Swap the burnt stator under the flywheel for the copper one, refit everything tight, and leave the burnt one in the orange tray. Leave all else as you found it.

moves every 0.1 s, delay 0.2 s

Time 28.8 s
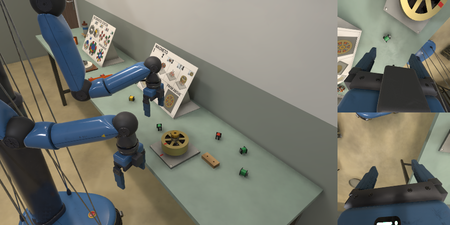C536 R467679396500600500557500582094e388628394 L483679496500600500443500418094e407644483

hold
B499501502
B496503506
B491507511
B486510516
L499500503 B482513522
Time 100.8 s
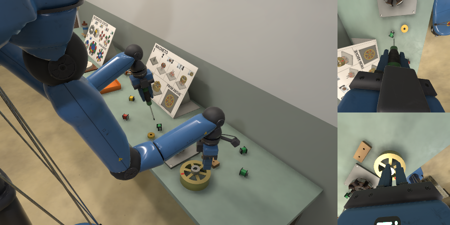C536 R536689416500600500497500400016e467641377 L477664496518598508406520471030e399634455

L531489469502539506500
L529487467501540507500
L527486466501539507500
L525485465500538506500
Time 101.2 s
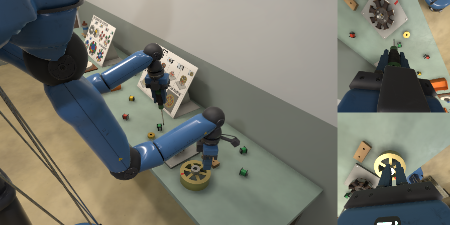C536 R536689416500600500497500400016e467641377 L492660484510599503405508531030e413626454

L521490469500533505500
L516496475500526503500
L508506486499515502500
L502513495
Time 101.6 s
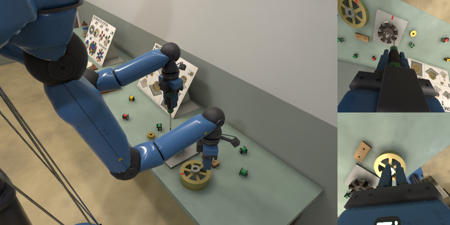C536 R536689416500600500497500400016e467641377 L503655469501600501434500575030e426616450

L500510500500501499500
hold
R500499500 L500499500500500500500
hold
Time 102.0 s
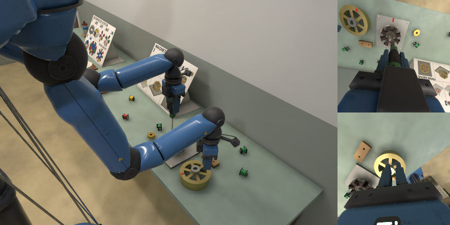C536 R536689416500600500497500400016e467641377 L504659467501600500442500581030e427615449

hold
hold
hold
hold
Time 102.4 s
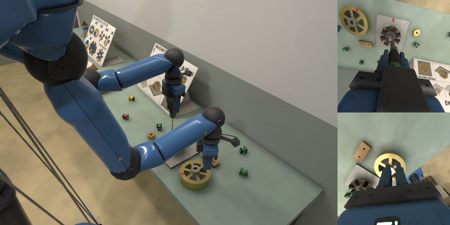C536 R536688416500600500497500400016e467641377 L504659467500600500441500581030e428615449

hold
L499499500
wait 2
L500506501
L500512501
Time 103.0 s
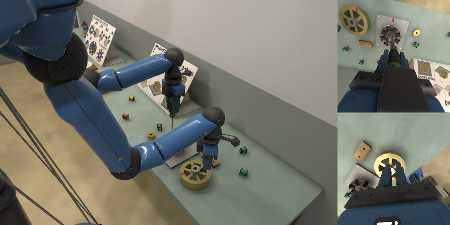C536 R536688416500600500497500400016e467641377 L504659467500600500441500581030e427615449

L500513501
L501511500
L500509500
L500506500
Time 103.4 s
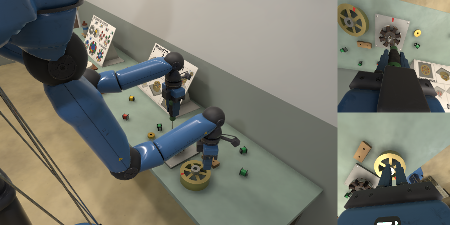C536 R536688416500600500497500400016e467641377 L504664467500600500441500581030e427615449

hold
hold
hold
hold
L500502500
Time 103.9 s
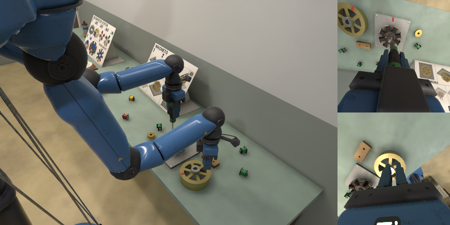C536 R536688416500600500497500400016e467641377 L504666468500600500441500581030e427616449

L500503500
L499504500
hold
hold
L500504500
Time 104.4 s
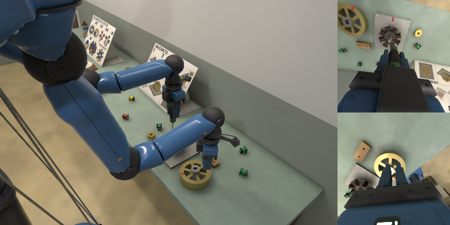C536 R536688416500600500497500400016e467641377 L504666468501600500441500581030e427616449

L500504500500496500500
L499504501500477500500
L499504501500457500500
L499504501500449500500
L499503501500447501500
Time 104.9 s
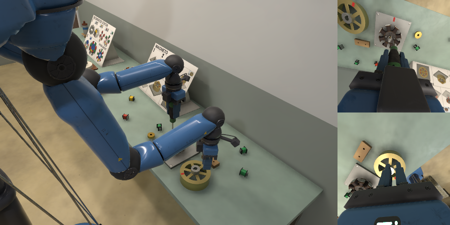C536 R536688416500600500497500400016e467641377 L504666468500600500430500572030e427616449

L499503501500447500500
L498503501500447500500
L498503501500447500500
L498503500500447500500
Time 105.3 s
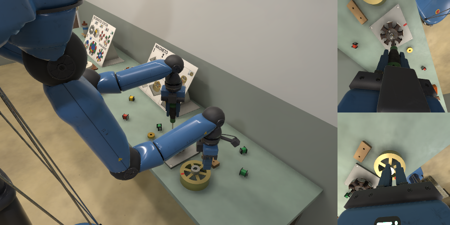C536 R536688416500600500497500400016e467641377 L504666468500600500400500501030e427616449

L499503500500447501500
L499503500500446501500
L499503500500446501500
L499503500500447500500
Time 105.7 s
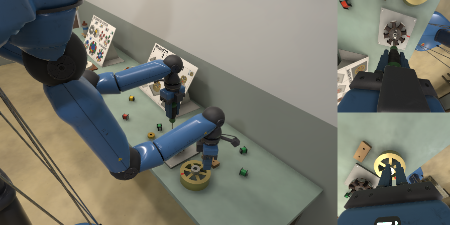C536 R536688416500600500497500400016e467641377 L504666468500600500430500429030e426616449

L499503499500447500500
L499503499500447500500
L499503499500447501500
L500503499500447501500
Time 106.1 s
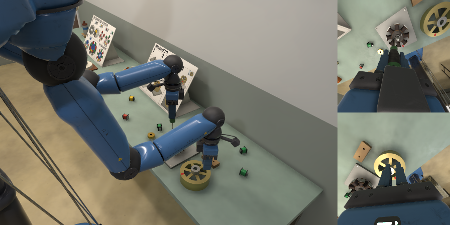C536 R536688416500600500497500400016e467641377 L503666468500600500503500400030e426617449

L500504500500447501500
L500504500500447500500
L499504500500447500500
L500504500500447500500
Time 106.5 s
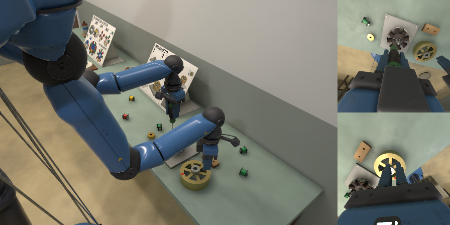C536 R536688416500600500497500400016e467641377 L504666467500600500580500440030e426616448

L500504500500447500500
L500504500500447500500
L501504500500447500500
L501504501500447501500
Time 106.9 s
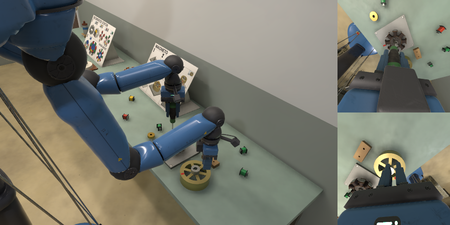C536 R536688416500600500497500400016e467641377 L504666467500600500600500506030e426616448

L500504501500446500500
L500504501500447500500
L500504501500447500500
L500503501500452500500
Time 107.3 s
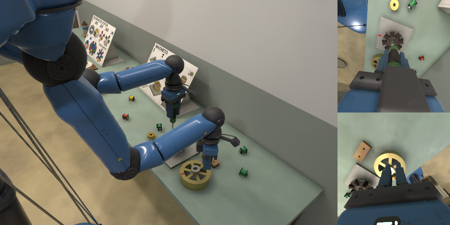C536 R536688416500600500497500400016e467641377 L504666467500600500564500576030e427616448

L500499501500477500500
L500496500500506500500
L499495500500529500500
L499496499500544500500
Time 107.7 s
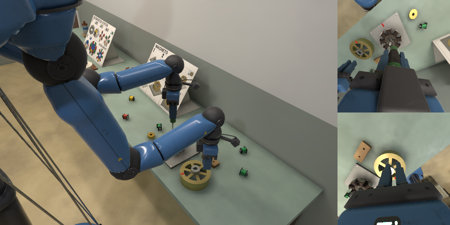C536 R536688416500600500497500400016e467641377 L504666467500600500510500600030e427616449

L499499499500549500500
L499499499500550500500
L499499499500551500500
L499499499500550500500
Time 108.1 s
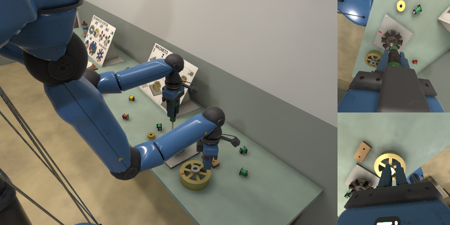C536 R536688416500600500497500400016e467641377 L504664467500600500563500578030e427616449

L499500500500550500500
L498500500500551500500
L498499500500551500500
L499499500500550500500
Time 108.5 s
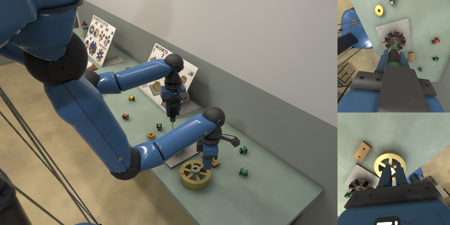C536 R536688416500600500497500400016e467641377 L504664467500600500599500512030e427616448

L499499501500550500500
L500499501500551500500
L500500501500551500500
L499500501500550500500
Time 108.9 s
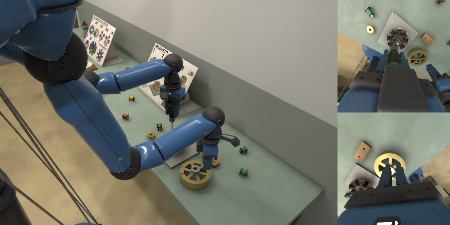C536 R536688416500600500497500400016e467641377 L503664467500600500579500439030e426616449

L499499501500550500500
L500499501501550500500
L500499501501551500500
L500500500500551500500
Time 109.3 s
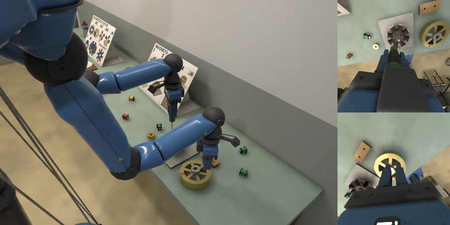C536 R536688416500600500497500400016e467641377 L503664468500600500514500401030e426616449

L500500501500550500500
L501499501500550500500
L501499500500550500500
L501499500500551500500
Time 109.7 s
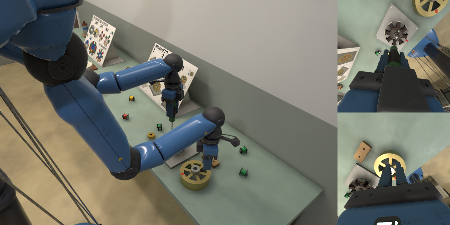C536 R536688416500600500497500400016e467641377 L503665468500600500441500419030e426616449

L500500500500551500500
L500500500500548500500
L500504500500537500500
L501507500500523500500
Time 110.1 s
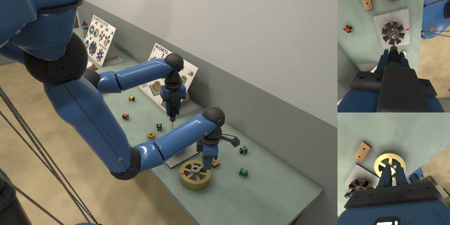C536 R536688416500600500497500400016e467641377 L504664468500600500401500484030e427616449

L500505500500511500500
hold
hold
hold
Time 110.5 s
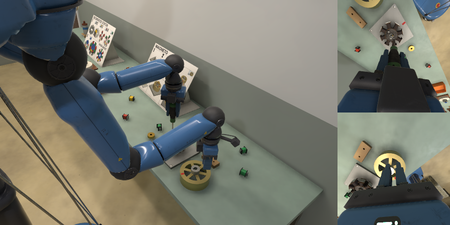C536 R536688416500600500497500400016e467641377 L504666468500600500403500523030e427615449

L499504500500477500500
L499504500500454500500
L498504500500446500500
L498504500500446500500
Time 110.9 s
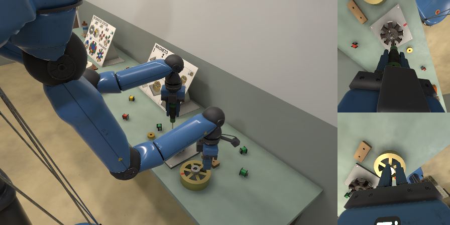C536 R536688416500600500497500400016e467641377 L504666468500600500400500500030e427616449

L499503500500445500500
L499503500500445501500
L499503499500445501500
L499503499500445500500
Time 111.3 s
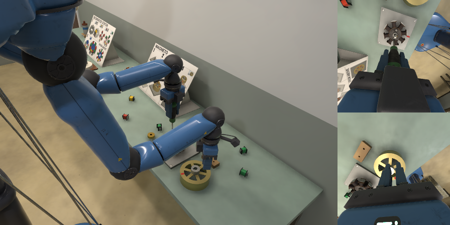C536 R536688416500600500497500400016e467641377 L504666468500600500431500428030e426616449

L498503499500445500500
L499503499500445500500
L499503499500445500500
L500503499500445501500
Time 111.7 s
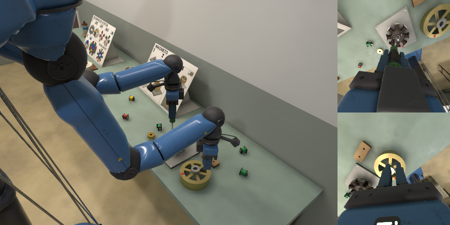C536 R536688416500600500497500400016e467641377 L503666468500600500506500400030e426616449

L500503499500445501500
L500503499500445500500
L499503499500445500500
L500503500500445500500
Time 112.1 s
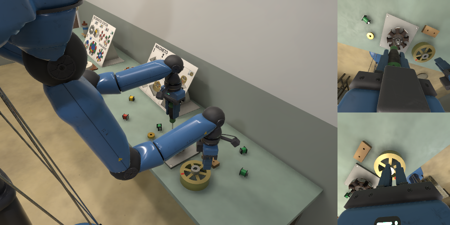C536 R536688416500600500497500400016e467641377 L504666467500600500583500445030e426616448

L500503500500445500500
L500503500500445500500
L500504500500446501500
L500504501500445501500
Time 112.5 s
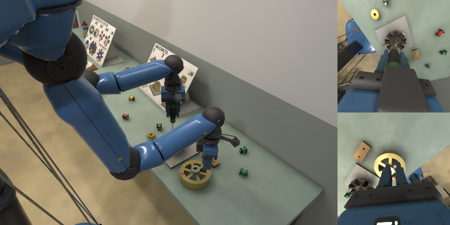C536 R536688416500600500497500400016e467641377 L504666467500600500599500513030e426616448

L500504501500445500500
L500504501500445500500
L500504501500445500500
L500503501500450500500
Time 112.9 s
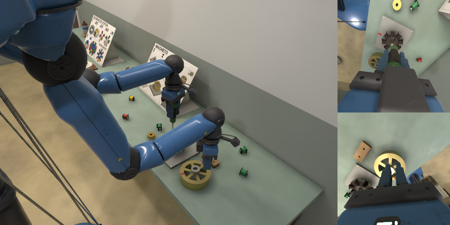C536 R536688416500600500497500400016e467641377 L504665467500600500558500581030e427616449

L499499501500476501500
L499496500500505501500
L499495499500529500500
L499496499500544500500
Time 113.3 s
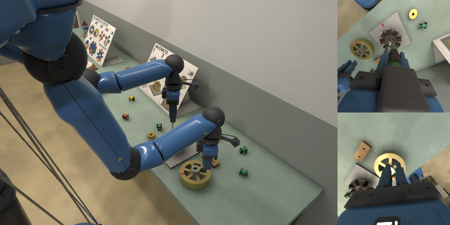C536 R536688416500600500497500400016e467641377 L504665467500600500512500599030e427616449

L499498499500549500500
L499499499500550500500
L499500499500550500500
L499500499500550500500
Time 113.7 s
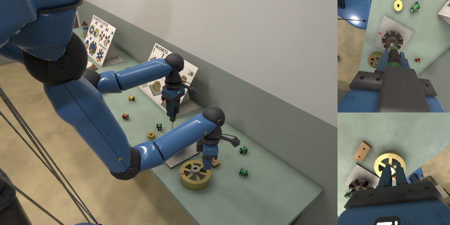C536 R536688416500600500497500400016e467641377 L504664467500600500570500571030e427615449

L499500499500551500500
L498499500500551500500
L498499500500550500500
L499499500500550500500
